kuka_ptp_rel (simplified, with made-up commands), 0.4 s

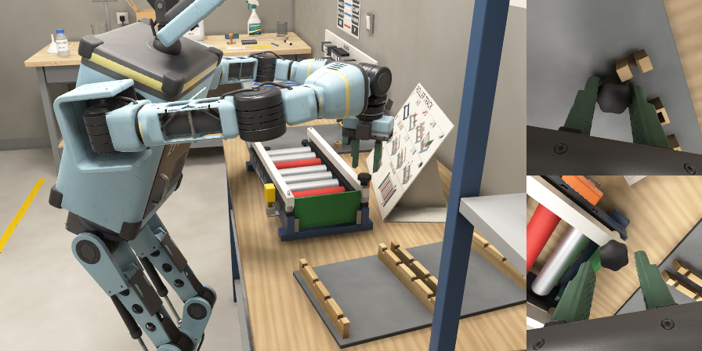R joints 120 6 -92 59 -82 93 -23, 587 -27 180, 0 0 -100, 97 -24 0, 41. L joints 93 67 -78 71 85 -83 -15, 505 561 30, -1 0 -100, -30 -95 1, 31. Torso joints 447. Base. Camera 616 -1236 682, -21 89 -41, 98 22 -2

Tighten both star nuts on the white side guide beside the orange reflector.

R: PTP_REL {A1 -0.23, A2 0.07, A3 0.48, A4 0.14, A5 -0.46, A6 0.27, A7 -12.14}
L: PTP_REL {A1 1.49, A2 0.58, A3 0.80, A4 0.97, A5 -0.10, A6 -2.31, A7 0.33}
L: GRIP(20.6)
